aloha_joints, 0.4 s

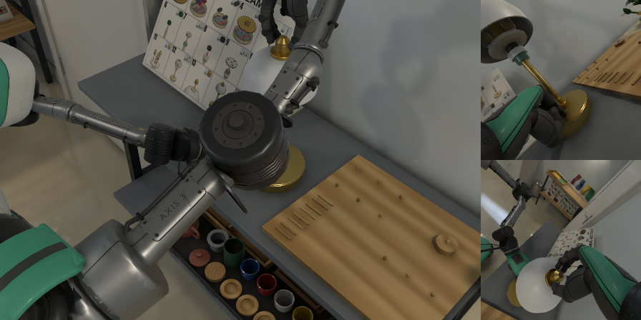R joints 123 16 -86 31 127 -97 -59, 612 -117 315, 1 -1 -100, 10 100 -1, 27, tips 15 26 124, 24 68 125, 6 68 126, -10 41 64, -21 39 59. L joints 75 25 -84 103 6 -53 71, 574 -95 22, 46 -24 -86, -76 39 -52, 0, tips 21 -44 80, 17 -51 125, 6 -44 75, -10 -40 66, -23 -39 60. Torso joints 204. Base. Camera -13 -540 770, 55 45 -71, 64 -77 1
[1.311, 0.439, -1.461, 1.799, 0.102, -0.922, 1.246, 0.00, 0.021, -0.044, 0.080, 0.017, -0.051, 0.125, 0.006, -0.044, 0.075, -0.010, -0.040, 0.066, -0.023, -0.039, 0.060, 2.152, 0.283, -1.506, 0.536, 2.211, -1.701, -1.030, 0.28, 0.015, 0.026, 0.124, 0.024, 0.068, 0.125, 0.006, 0.068, 0.126, -0.010, 0.041, 0.064, -0.021, 0.039, 0.059, 0.204, 0.000, 0.000, 0.000]

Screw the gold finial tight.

[1.300, 0.429, -1.477, 1.765, 0.110, -0.911, 1.242, 0.00, 0.022, -0.044, 0.080, 0.018, -0.045, 0.122, 0.006, -0.043, 0.074, -0.010, -0.040, 0.067, -0.022, -0.038, 0.060, 2.147, 0.254, -1.507, 0.480, 2.207, -1.712, -1.054, 0.28, 0.015, 0.026, 0.124, 0.024, 0.068, 0.125, 0.006, 0.068, 0.125, -0.010, 0.040, 0.066, -0.021, 0.039, 0.060, 0.203, 0.000, 0.000, 0.000]
